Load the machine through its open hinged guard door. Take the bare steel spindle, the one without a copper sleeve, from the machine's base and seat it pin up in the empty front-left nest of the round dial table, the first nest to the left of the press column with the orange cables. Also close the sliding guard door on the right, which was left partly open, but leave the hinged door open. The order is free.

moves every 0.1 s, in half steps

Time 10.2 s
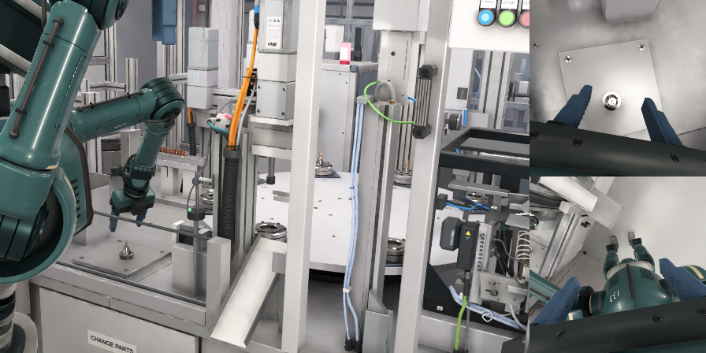C515 R457513509500600499530499404110e445493445 L404648662471588537579500561070e442548592

L500524498500500500460
L500536496500500500460
L500540496500500500462
L498536496
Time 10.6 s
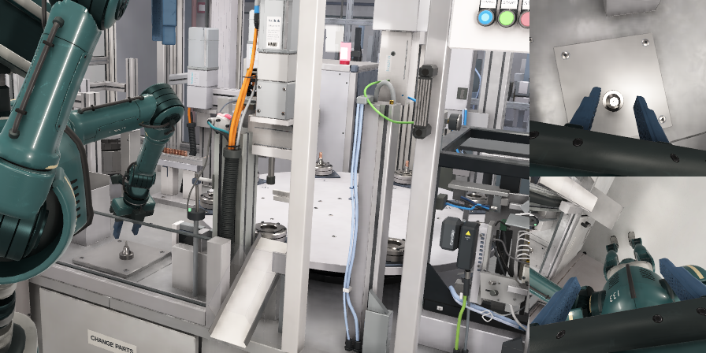C515 R457513509500600499530499404110e445493445 L404654662471588537579500562042e442552594

L500528498
L500524498
L500522500
hold
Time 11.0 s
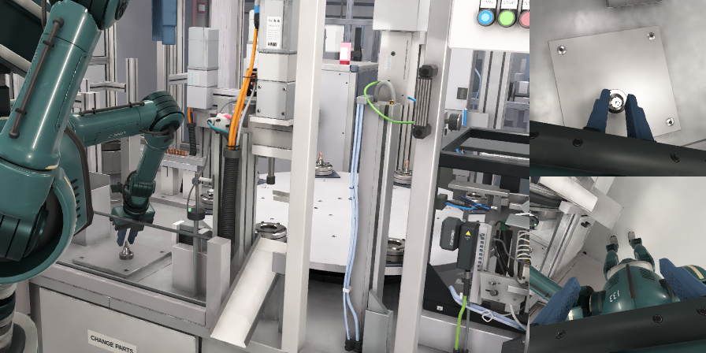C515 R457513509500600499530499404110e445493445 L404660662471588537579500561022e441556595

hold
L500500500
L500500500500500500478
hold
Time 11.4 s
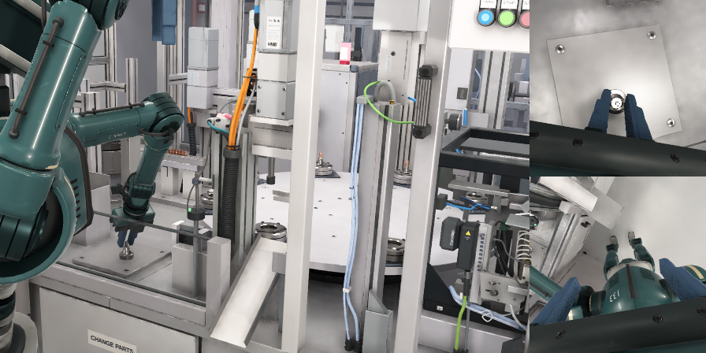C515 R457513509500600499530499404110e445493445 L404660662471588537579500562015e441556595

hold
hold
hold
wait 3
L502482500500504500500
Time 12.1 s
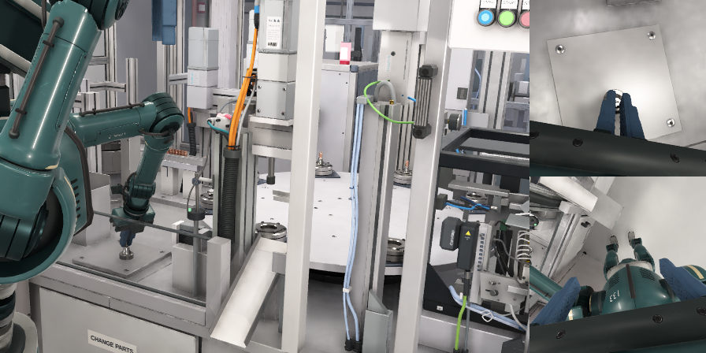C515 R457513509500600499530499404110e445493445 L404660662471588537579500561008e441557595

L502460500500510500500
L508432506500516500500
L516410508500522500500e474408494
L530396514500526500500e476404482
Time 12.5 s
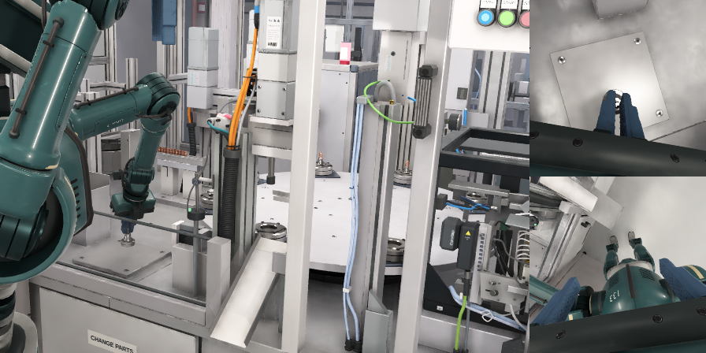C515 R457513509500600499530499404110e445493445 L406648663475588540585500552008e438543595

L536396518500526500500
L542394520500528500500
L544398520500528500500
L554402525500530500500
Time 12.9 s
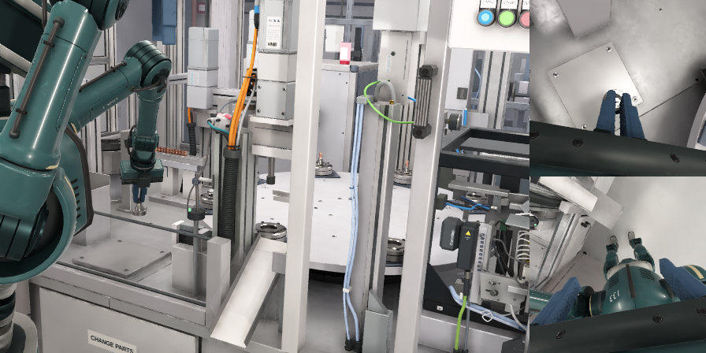C515 R457513509500600499530499404110e445493445 L413629666483588543593500537008e434527588

L566412531500532500500
L582434537500532500500
L594456541500532500500
L604476543502530500500e504518514
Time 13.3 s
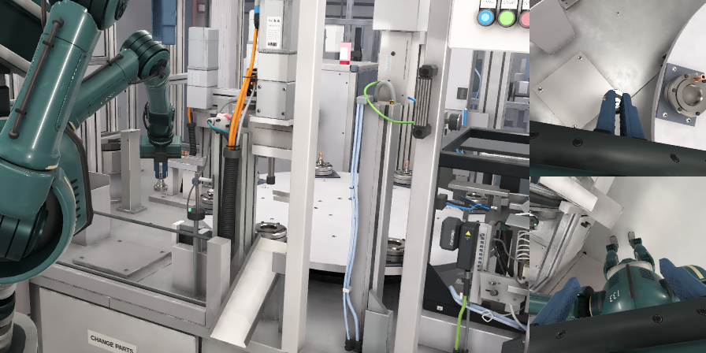C515 R457513509500600499530499404110e445493445 L430611674494589546599501512008e434523585

L608492545502530498500e504530526
L606500545500528498500e506544532
L604504545500528498500
L596510541500526498500
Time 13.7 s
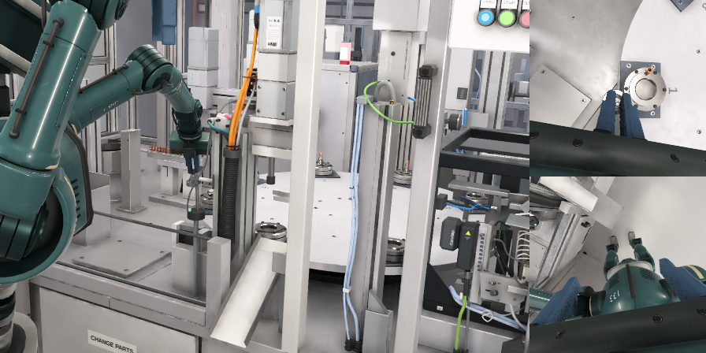C515 R457513509500600499530499404110e444493445 L450610682503589546600500494008e436532591

L584514535500522498500
L558522525
L534526514502504498500e512550512
L514518506
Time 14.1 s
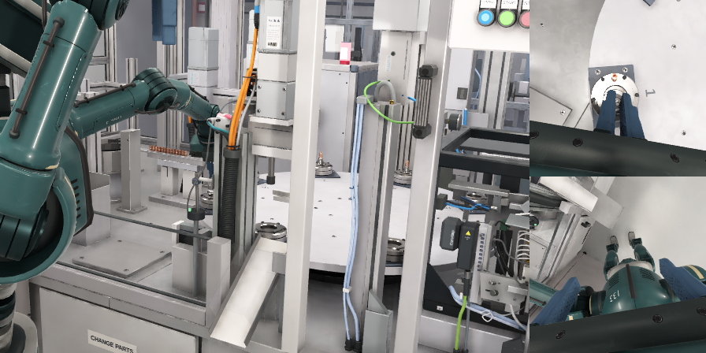C515 R457513509500600499530499404110e445493445 L466615689509588546598500482008e437544596

hold
L500498500500500500500
hold
hold
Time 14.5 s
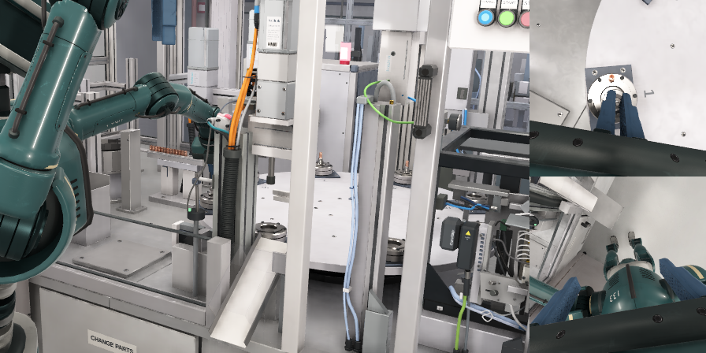C515 R457513509500600499530499404110e445493445 L467616689509588546598500481008e438546596

L498506504
L498512508
L498516506
L500514502
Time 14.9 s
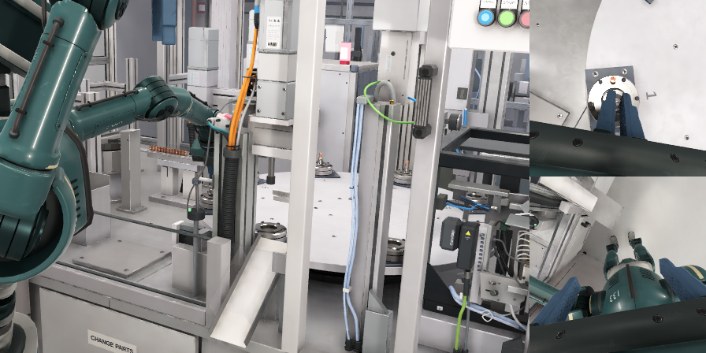C515 R457513509500600499530499404110e445493445 L466618690509588546598500481008e437548597

L502512500
L500514498
L500514500
L500512500
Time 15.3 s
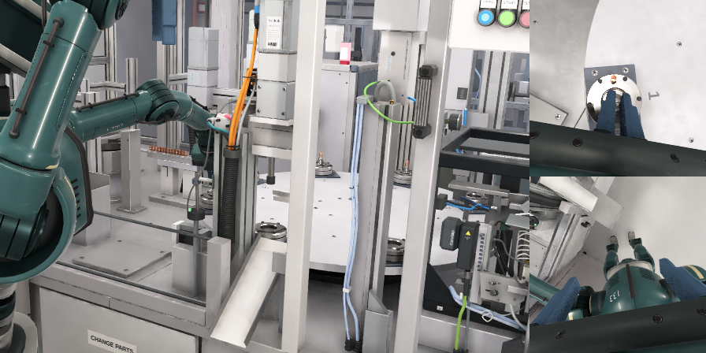C515 R457513509500600499530499404110e445493445 L466621690509588546598500481008e438550597

L500506500
hold
hold
hold
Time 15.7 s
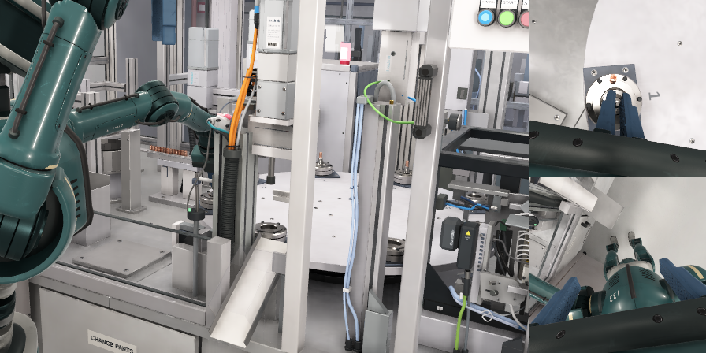C515 R457513509500600499530499404110e445493445 L466622690509588546598500481008e438550597

R514504498504498494500 L500502500500500500540
R530508496508496488500 L500502500500500500540
R550512493512494482500 L500502500500500500540
R566516493516492476500 L498500500
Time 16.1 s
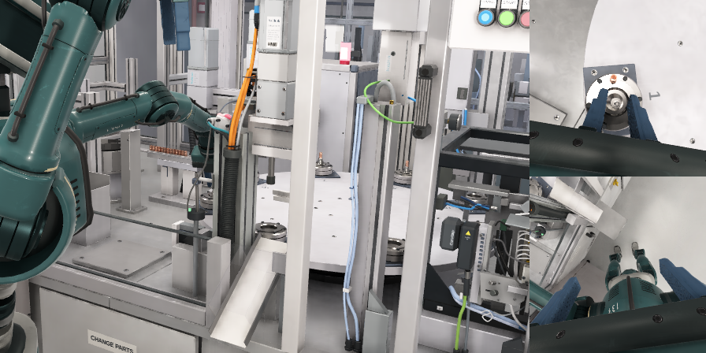C515 R464515508509599505533502406110e446493440 L466622690509588546598500481033e438551597

R578520491518492470500e513504442 L498484496500498500500
R582520489520492468500 L496464492500494500500
R582518489520492466500e529518436 L486440482500490500500
R584518489520490466500e547530436 L474426472500488500500
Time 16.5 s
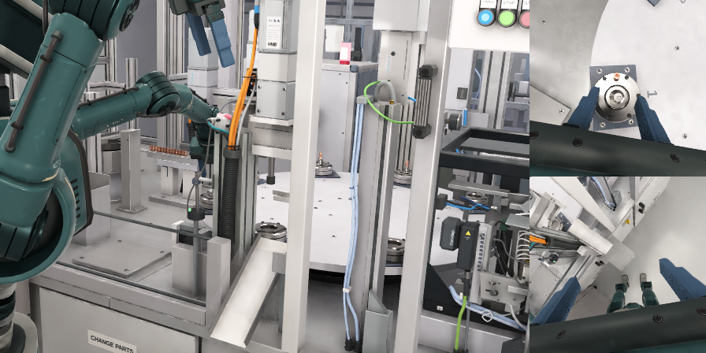C515 R481519506531593520540507409110e451495428 L464613688507588547599499486050e439545595

R584518489520490468500e551536439 L458422458500486502500
R582516489522490468500 L443428447500484502500
R580516489522490468500 L433436441500484500500
R580516489520492468500 L429440439500484500500
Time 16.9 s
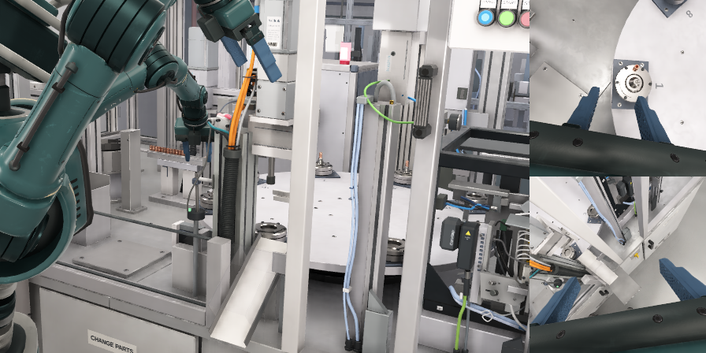C515 R497523504547581535548510413110e459503415 L454600678503588547600499495050e439527583

R580516489520492468500 L429440437498484502500
R582516487520492466500 L431440439498484502500
R582514487520490466500e515540448 L429440439498484502500e481444436
R580514487520490468500 L429442439500484502500e479448436
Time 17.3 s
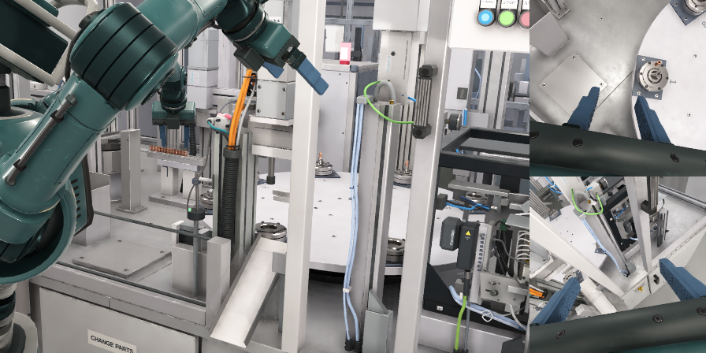C515 R516527501562560551557510419110e464511404 L437586664496588547600500508050e436514569

R578512487520492468500 L435446443500486500500
R578514487520492468500 L443450449500486500500
R578514487520490468500 L456462462498490502500
R580514487522490466500 L468474472498492502500
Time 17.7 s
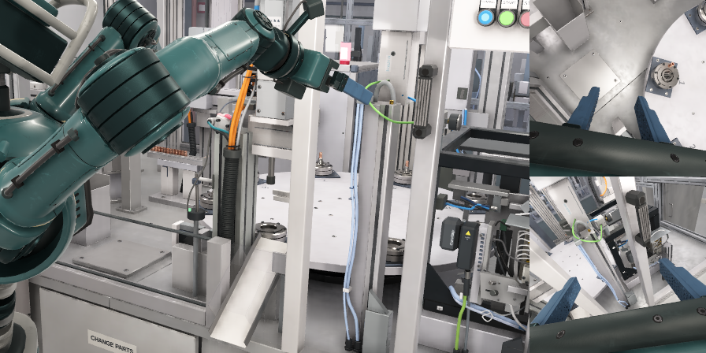C515 R530530499569539561564508424110e468521396 L427577655493588547599499516050e433507557

R578514485522492466500 L484488486
R576514485520492468500
R570512487518492470500
R566512487516492472500
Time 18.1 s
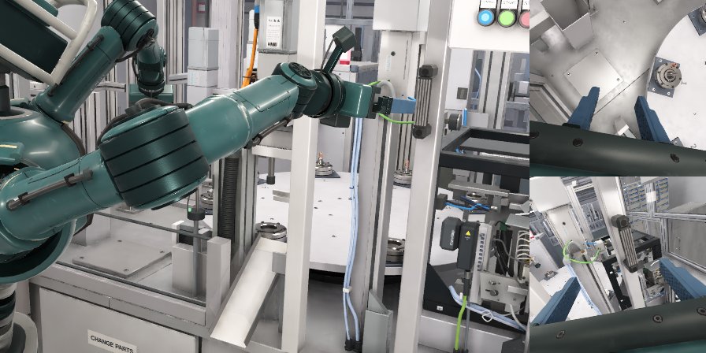C515 R547533496570511571571503430110e473533392 L425576653492588546598500518050e432506555

R550510489514494478500
R534506490510496484500
R516500494
R506500498502500496500
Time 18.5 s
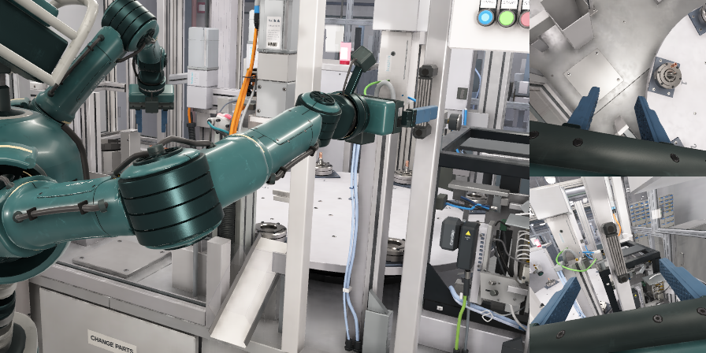C515 R553534495568500573573500432110e477543391 L425576653492588546598500518050e432506555

hold
hold
R508500510500500500460
R518502520500500500460
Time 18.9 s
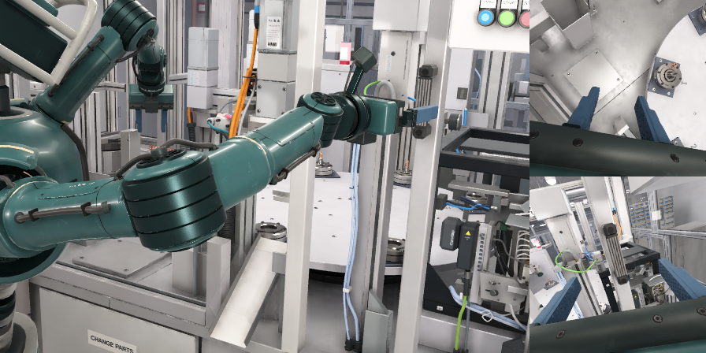C515 R554534496568500573573500432103e478544392 L425576653492588546598500518050e432506556

R532504534500498500460
R542506544500498500460
R545506548500500502462 L500500500
R542504546
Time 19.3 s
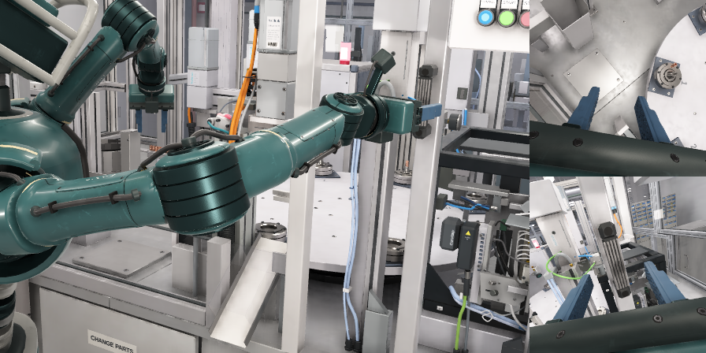C515 R563535505568500573573500432067e484543401 L425576653492588546598500518050e432506555

R536504538
R530502530
R524500522
R518500518
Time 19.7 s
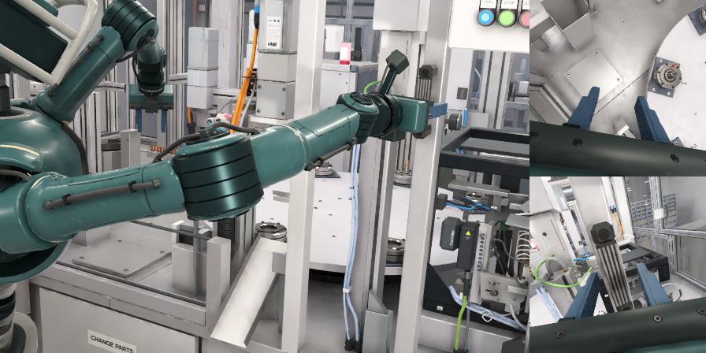C515 R569536511568500573573500432052e487542410 L425576653492588546598500518050e432506555

R510500512
hold
hold
R500500498500500500460
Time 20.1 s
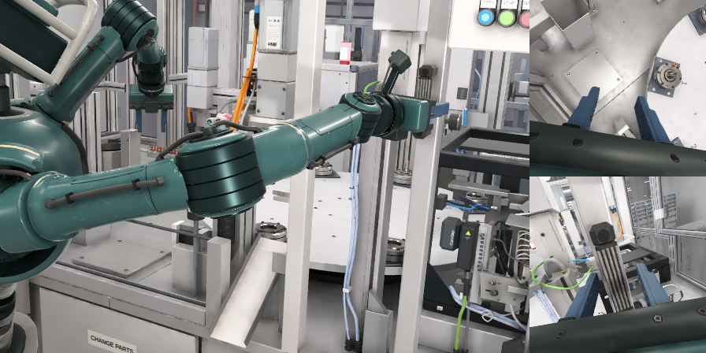C515 R570536512568500573573500432052e488542412 L425576653492588546598500518050e432506555

R500500500500500500460
R500500500500500500460
R500500500500500500460
hold
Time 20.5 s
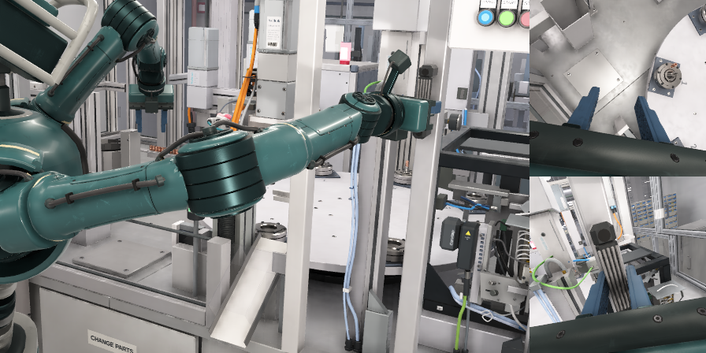C515 R570536512568500573573500432025e488542412 L425576653492588546598500518050e432506555

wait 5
R502500498
hold
hold
R488500504
R472500514
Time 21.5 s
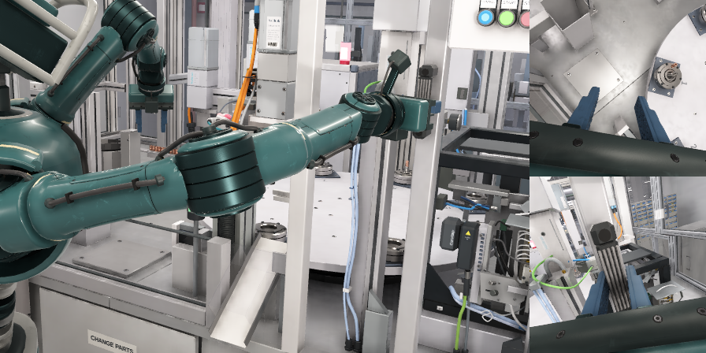C515 R570536512568500574574499432024e488542412 L425576653492588546598500518050e432506556

R442502529
R418500543e504516498
R399500553e504510504
R397500555e504506508
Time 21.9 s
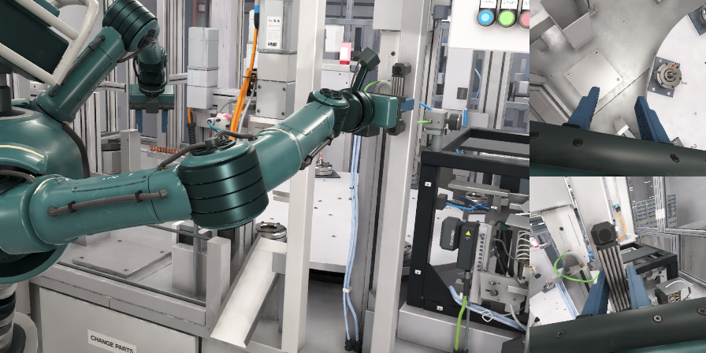C515 R557536519569500572572499431024e488545411 L425576653492588546598500518050e432506555

R399500555
R401500553
R405500551
R411500549
